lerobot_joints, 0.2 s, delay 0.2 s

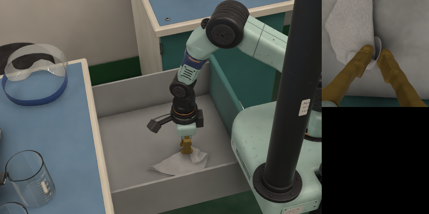R joints -55 55 105 -1 20 -24, 230 239 35, 0 0 -100, 98 -18 0, 10. Torso joints 580. Camera -449 408 889, 70 -11 -71, -23 -97 -7
{"j1.pos": -54.8, "j2.pos": 54.9, "j3.pos": 105.1, "j4.pos": -0.9, "j5.pos": 20.1, "j6.pos": -24.2, "grip.pos": 10, "t1.pos": 579.5}

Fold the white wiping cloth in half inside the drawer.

{"j1.pos": -54.9, "j2.pos": 55.0, "j3.pos": 104.9, "j4.pos": -0.9, "j5.pos": 20.2, "j6.pos": -24.1, "grip.pos": 0, "t1.pos": 579.5}
